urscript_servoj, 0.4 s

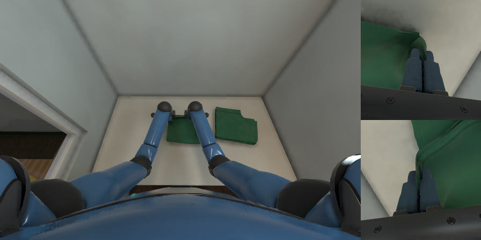R joints -16 20 79 -3 -76 -72, 625 -66 110, 38 6 -92, -92 3 -38, 7. L joints -16 20 79 -3 -76 -73, 625 73 109, 39 -6 -92, 92 3 38, 7. Torso joints 766. Base. Head 0 57. Camera 100 0 879, 54 0 -84, 0 -100 0
servoj([-0.2867, 0.3501, 1.3808, -0.0484, -1.3349, -1.2648]) # right
rq_move(235) # right
servoj([-0.2771, 0.3441, 1.3861, -0.0530, -1.3335, -1.2774]) # left
rq_move(236) # left
set_torso([0.766])
set_base([0.000, 0.000, 0.0000])
set_head([-0.0006, 0.9992])

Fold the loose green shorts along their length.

servoj([-0.2664, 0.4736, 1.0533, -0.0414, -1.1372, -1.2767]) # right
rq_move(243) # right
servoj([-0.2566, 0.4700, 1.0568, -0.0419, -1.1402, -1.2963]) # left
rq_move(241) # left
set_base([0.000, 0.000, 0.0004])
set_head([-0.0025, 0.9993])
